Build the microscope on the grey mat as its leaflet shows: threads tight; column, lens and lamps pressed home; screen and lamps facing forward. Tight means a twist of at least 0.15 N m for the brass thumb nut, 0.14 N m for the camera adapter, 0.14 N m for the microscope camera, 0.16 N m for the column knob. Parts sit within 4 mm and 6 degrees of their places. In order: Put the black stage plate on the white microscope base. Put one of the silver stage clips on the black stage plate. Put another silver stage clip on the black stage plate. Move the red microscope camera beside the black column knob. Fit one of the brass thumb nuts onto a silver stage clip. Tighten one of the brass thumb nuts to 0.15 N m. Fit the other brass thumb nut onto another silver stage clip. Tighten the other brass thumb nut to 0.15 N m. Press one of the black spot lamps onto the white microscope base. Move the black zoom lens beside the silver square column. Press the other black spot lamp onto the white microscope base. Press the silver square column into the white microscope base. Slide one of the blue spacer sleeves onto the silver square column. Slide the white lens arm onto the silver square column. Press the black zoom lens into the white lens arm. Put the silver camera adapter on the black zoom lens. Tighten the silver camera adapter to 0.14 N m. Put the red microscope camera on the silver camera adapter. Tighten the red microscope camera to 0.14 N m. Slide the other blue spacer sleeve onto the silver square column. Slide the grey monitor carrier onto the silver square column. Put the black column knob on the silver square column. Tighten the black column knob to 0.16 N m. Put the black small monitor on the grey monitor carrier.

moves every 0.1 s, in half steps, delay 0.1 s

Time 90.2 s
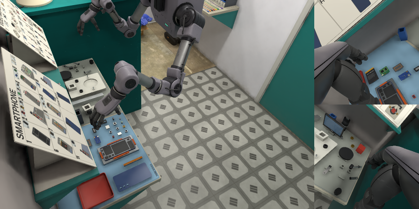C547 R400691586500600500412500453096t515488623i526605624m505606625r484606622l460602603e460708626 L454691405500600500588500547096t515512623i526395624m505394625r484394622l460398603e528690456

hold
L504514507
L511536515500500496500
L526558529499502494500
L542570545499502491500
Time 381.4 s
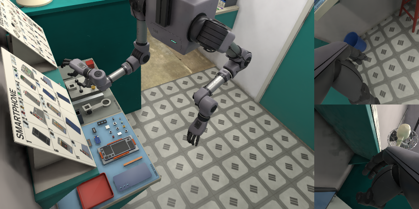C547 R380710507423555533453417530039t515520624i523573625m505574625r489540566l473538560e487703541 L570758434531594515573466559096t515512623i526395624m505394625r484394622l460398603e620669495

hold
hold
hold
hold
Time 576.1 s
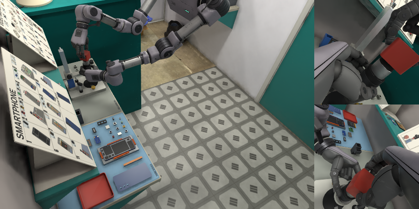C547 R406690521497600499462498407042t514518624i523576625m505575626r488541557l473538553e478677577 L407713519454523586588502547037t515478624i523426625m505426625r488457556l472460551e520673517

R500500500498592501500 Li501513497m498516495
R500500500500558500500 Li501513497m498516495
R500500500501520502500 Li501513497m498516495
R500500500501504502500m500481494r500501500l500501499 Li501513497m498516494
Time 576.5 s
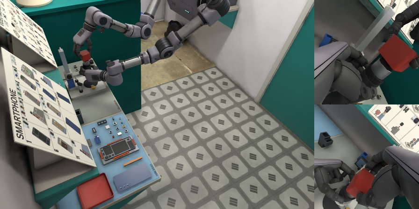C547 R406690521497600499426497433042t513519624i523576625m505575626r488542556l473539552e488678571 L407713519454523586588503547037t515478624i523426625m505426625r488457556l472460551e520673517

Lt503470491i501513498m498516495
Li501513498m498516495
Li501513498m498516495
R500500500500512500500 Li501513497m498516495
R500500500500524500500t506531492 Li501513497m498516495
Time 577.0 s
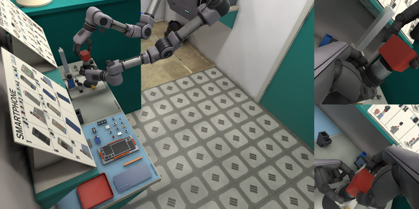C547 R406690520497600499424497435042t513519624i523576625m505575626r488543556l472540551e488678571 L407713519454523586588502547037t515478624i523426625m505426625r488457556l472460551e520673517

R500500500500518500500 Li501513497m498516495
Li501513497m498516495
Li501513497m498516495
Li501513497m498516494
Li501513497m498516494
R501500502498502501500 Li501513498m498516495
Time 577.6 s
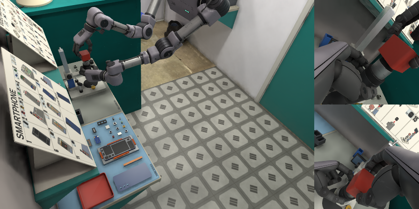C547 R406690520497600500419498441042t514518624i523576625m505575626r488543556l472540551e489678570 L407713519454523586588502547037t515478624i523426625m505426625r488457556l472460551e520673517

Li501513497m498516495
Li501513497m498516495
Li501513497m498516495
Li501513498m498516495
Li501513498m498516495
Rt505525494i499487498m500485495 Li501513498m498516495
R501502502501498502500t502510499i500495500m500494499 Li501513497m498516495
R501502502501496502500t500499500i500501500m500500501 Li501513497m498516495
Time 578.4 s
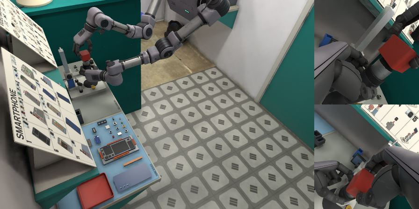C547 R406690520497600499420497441043t514518624i523577625m505575626r488543556l472540551e490678570 L407713519454523586588502547037t515479624i523426625m505426625r488457556l472460551e520673517

R501502502500494500500m500501500 Li501513497m498516495
R500502500500490500500t500499500 Li501513497m498516495
R500502500500488500500i500500499m500501499 Li501513497m498516495
R502500499500484500500t500498500i500502500m500502500 Li501513497m498516495
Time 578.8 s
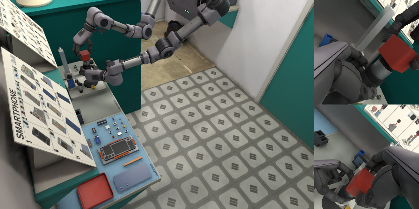C547 R406690520497600500424497435047t514516624i523579625m505577626r488543556l472540551e489678571 L407713519454523586588502547037t515479624i523426625m505426625r488457556l472460551e520673517

R503500501503458501500t500493499i501506500m500506499r500499502l500499502 Li501513498m498516495
R500500500503426501500t500490499i501510500m500508499r500498506l500499504 Li501513498m498516495
R498500501502408499500t501490500i501513500m500510500r500497507l501498506 Li501513497m498516494
R500500500503406498500t501491500i501515499m500510500r500498506l500498505 Li501513497m498516495
